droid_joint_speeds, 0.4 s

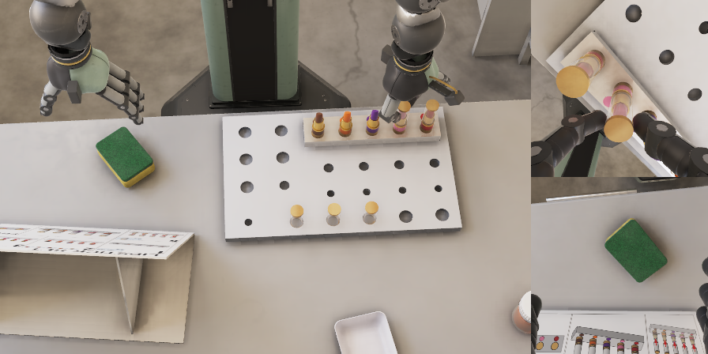R joints -34 142 36 124 -57 28 73, 450 -250 1076, 0 0 -100, 0 100 0, 126, tips 0 -75 145, 23 74 147, 0 74 147, -23 74 147. L joints 125 49 -127 126 -72 13 -63, 425 263 1002, -4 3 -100, 71 -70 -5, 20, tips 0 20 145, 23 -86 141, 0 -18 147, -23 -85 142. Torso joints 763. Base. Camera 1197 31 2255, -46 0 -89, 3 100 -2

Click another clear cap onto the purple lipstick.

[0.00, 0.00, 0.00, 0.00, 0.00, 0.00, 0.00, 0.00, 0.000, 0.000, 0.000, 0.000, 0.000, 0.000, 0.000, 0.000, 0.000, 0.000, 0.000, 0.000, 0.18, 0.00, 0.12, -0.03, -0.16, 0.24, -0.03, 0.73, 0.000, 0.018, 0.001, 0.000, -0.021, -0.013, 0.000, -0.019, 0.001, 0.000, -0.020, -0.012, 0.000, 0.000, 0.000, 0.000]
